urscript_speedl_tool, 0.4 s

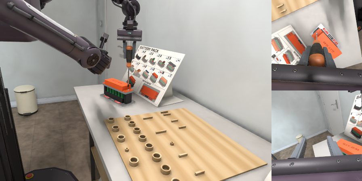R -173 137 794, -25 9 96, 94 26 22, 52. L -25 138 867, 0 100 2, -100 0 6, 29. Base. Camera 389, 2 34 94, 100 -5 0

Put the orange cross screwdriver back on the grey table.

speedl(in_tool([0.000, -0.001, 0.001, 0.00, 0.00, 0.00]), a=5) # right
rq_move(135) # right
speedl(in_tool([-0.010, 0.034, -0.057, -0.01, 0.06, -0.46]), a=5) # left
rq_move(255) # left
set_base([0.000, 0.000, 0.000])
